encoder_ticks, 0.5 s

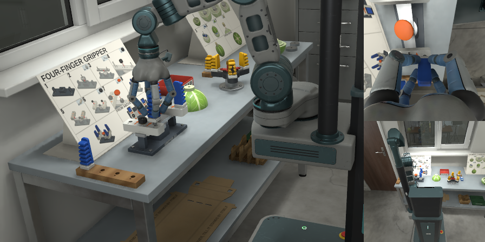R joints -79 66 6 108 -6 64 -111, 425 259 141, 1 5 -100, -63 77 3, 32, tips 0 -25 156, 25 0 157, 0 26 157, -26 0 157. Torso joints 459. Base. Camera -301 1475 706, 43 -81 -40, -90 -43 -9
1155,2795,2119,3278,1980,2780,786,32,0,-25,156,25,0,157,0,26,157,-26,0,157,459,0,0,2048

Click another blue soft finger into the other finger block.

1155,2796,2135,3302,1983,2741,778,17,0,1,142,-16,0,128,0,-15,128,15,0,128,459,0,0,2048
